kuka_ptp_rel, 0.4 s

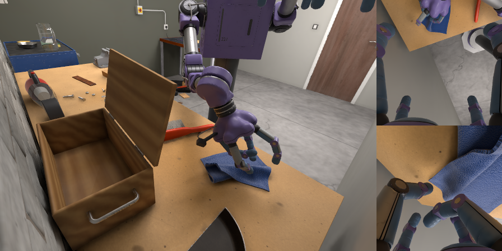R joints 44 -4 65 62 -111 -109, 781 -86 75, 26 49 -83, -88 47 0, 39, tips 0 -30 179, -23 0 138, 0 29 179, -72 0 179. L joints 116 -20 2 79 -158 156, 685 -7 500, 0 0 -100, -44 -90 0, 195, tips 0 110 179, 110 0 179, 0 -110 179, -110 0 179. Camera 1196 -324 478, -84 7 -54, 5 100 5

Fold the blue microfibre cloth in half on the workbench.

R: PTP_REL {A1 10.80, A2 -3.05, A3 -19.12, A4 -0.29, A5 1.85, A6 -13.61}
R: GRIP(39.6)
L: PTP_REL {A1 -0.03, A2 0.00, A3 0.05, A4 0.04, A5 -0.05, A6 0.04}
